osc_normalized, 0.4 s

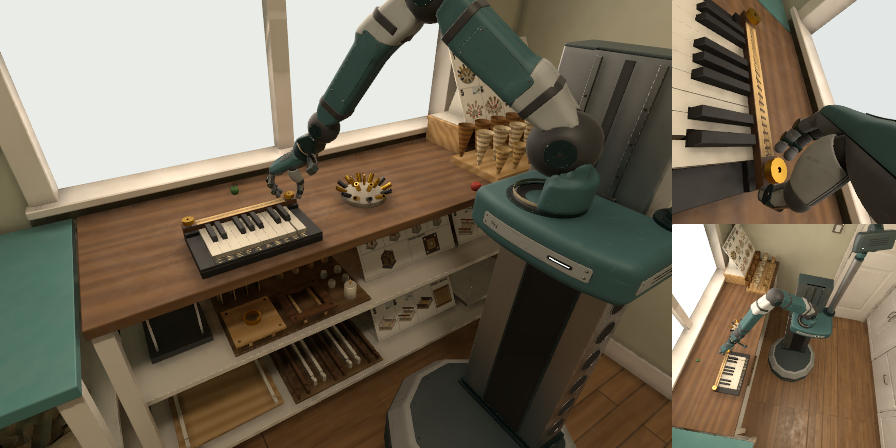R 350 -531 71, -15 -16 -98, 70 -71 0, 42, tips 15 18 124, 23 75 125, 7 76 125. Base. Camera 715 357 574, -42 -73 -54, -87 50 0

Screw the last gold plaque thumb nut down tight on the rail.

[0.000, 0.003, 0.001, -0.083, 0.076, 0.138, 0.74, 0.001, 0.101, -0.001, 0.000, 0.003, 0.004, 0.000, -0.096, 0.007, 0.000, 0.000, 0.000]
